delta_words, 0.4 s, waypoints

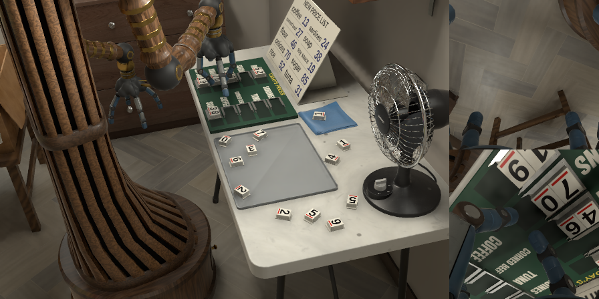R -102 977 1806, 0 100 0, 98 0 21, 26, tips 0 -24 179, 145 0 159, 0 22 178, -146 0 157. L -477 1207 1982, 0 100 0, 44 0 -90, 195, tips 0 110 179, 110 0 179, 0 -110 179, -110 0 179. Base. Camera 1774, -5 58 81, 100 8 0

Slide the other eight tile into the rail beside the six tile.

R right 31 up 22 near 70 ccw 1 open 54t500471500i501500499m500531501r500500500 L right 0 tipaway 0 B500500500
